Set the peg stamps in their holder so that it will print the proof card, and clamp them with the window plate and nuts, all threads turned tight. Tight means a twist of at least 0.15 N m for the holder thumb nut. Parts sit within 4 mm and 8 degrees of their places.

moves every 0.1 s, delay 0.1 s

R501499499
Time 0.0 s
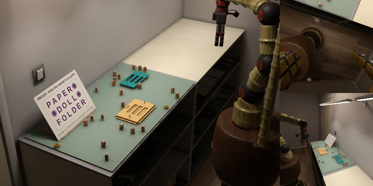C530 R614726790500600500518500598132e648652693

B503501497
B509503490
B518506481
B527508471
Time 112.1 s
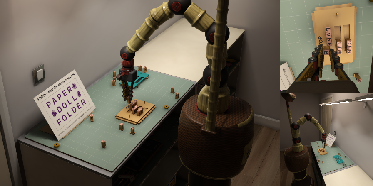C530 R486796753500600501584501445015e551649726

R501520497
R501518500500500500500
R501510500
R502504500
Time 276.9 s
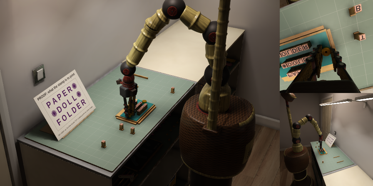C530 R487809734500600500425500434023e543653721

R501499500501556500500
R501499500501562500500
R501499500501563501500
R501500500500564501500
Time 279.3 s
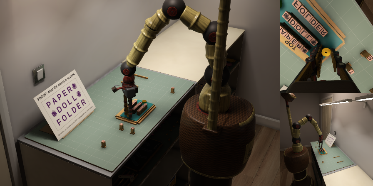C530 R487809734500600499522499402023e543653722

R501499501501514500500
hold
hold
R501499502501499500510
R501499502501499500506
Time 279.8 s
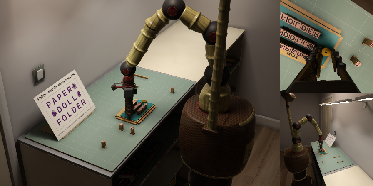C530 R487809734500600499500499400023e543653722

hold
hold
hold
R502499500500500501500
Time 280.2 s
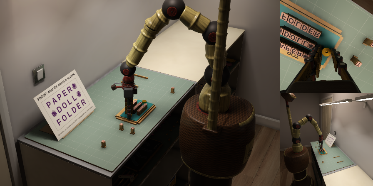C530 R487809734501600500501500400027e543654722

R502498499500498501500
R502498500500488500500
R501498500500474500500
R501499500500458500500
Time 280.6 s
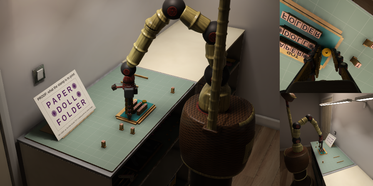C530 R487809734500600500507500400029e543653721

R501499500499445500500
R501498501499439500500
R501498501499437500500
R502498500500437500500
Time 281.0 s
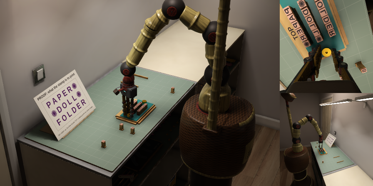C530 R487809734500600500561500421029e543653722

R502499500500437500500
R502499500499438500500
R501498501499438500500
R501498501499437500500
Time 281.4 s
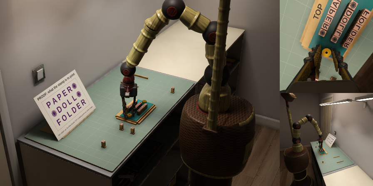C530 R487809734501600500600499508029e543653721

R501498501499437500500
R502499500499437500500
R501498500500438501500
R502499500500438501500
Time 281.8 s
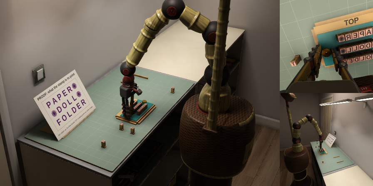C530 R487809734501600500566500575029e543653722

R501498500500437500500
R501499501500437500500
R501498501499437500500
R502499501499438500500
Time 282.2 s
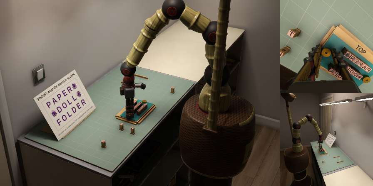C530 R486809734500600500474500596029e543653721

R501498500500438500500
R501498500500437500500
R501498500500437500500
R502499500499437500500
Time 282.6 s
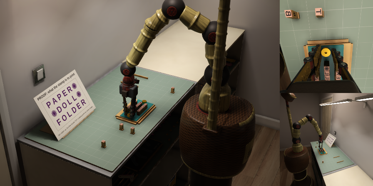C530 R486809734500600500409500541029e543653721

R502499500499440500500
R501498501499450501500
R501498501500463501500
R502498500500479500500
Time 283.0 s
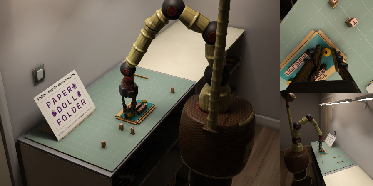C530 R486809734500600500407500462029e543653722

R502499500500492500500
hold
hold
R501498500
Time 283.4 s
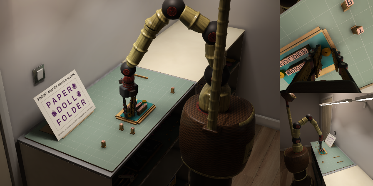C530 R487809734500600500416500445029e543653722

R501498500500500500488
hold
hold
hold
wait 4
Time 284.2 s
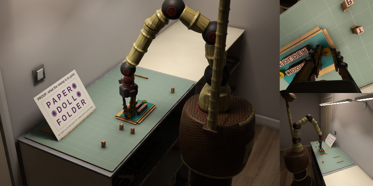C530 R486809734500600500416500445029e543653721

hold
R501498500
hold
R501498500500500500493
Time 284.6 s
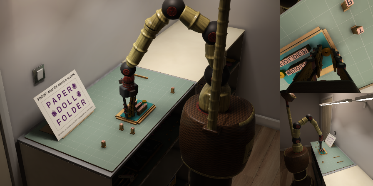C530 R487809734500600500416500446023e543653722

R501498500500507500504
R501498500500518500500
R501498500500534501500
R501498500500550500500
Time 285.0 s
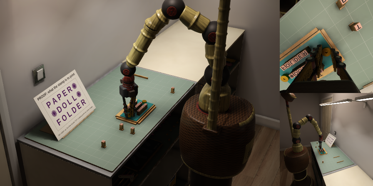C530 R487809734500600500411500455023e543653721

R501498500501560500500
R501498500501563500500
R501498500500563500500
R500498500500563501500
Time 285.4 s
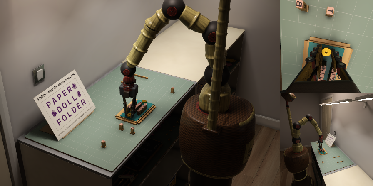C530 R487809734500600501408500539023e543653721

R500498500500563501500
R500498500500563501500
R500498500500563501500
R500498501501563500500
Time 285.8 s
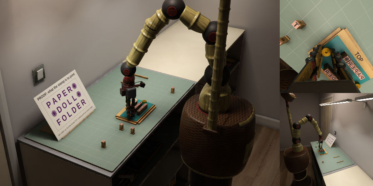C530 R487809734500600500461500592023e543653721

R500498501501563500500
R500498501501564501500
R500498501501564501500
R500498501501563501500
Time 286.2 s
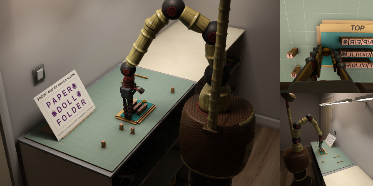C530 R487809734501600500556500583023e543653722

R500498502501563500500
R500498502501563500500
R500498502501563500500
R500498502501563500500
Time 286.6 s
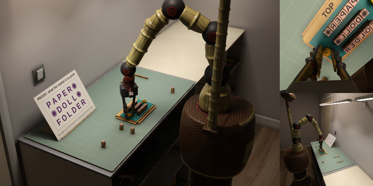C530 R487809734500600499599500511023e543653722

R501498502501564500500
R501498502501564500500
R501498502501563500500
R501498502501563499500
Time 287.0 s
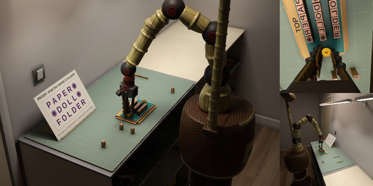C530 R487809734500600499571499430023e543653722

R501498502501557499500
R501498501501545500500
R501498501501529500500
hold
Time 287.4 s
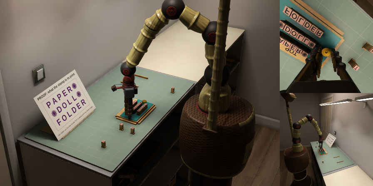C530 R487810734500600499508499400023e543653722

R501498501501504500500
hold
hold
R501498501501500500510
R501498501501500500506
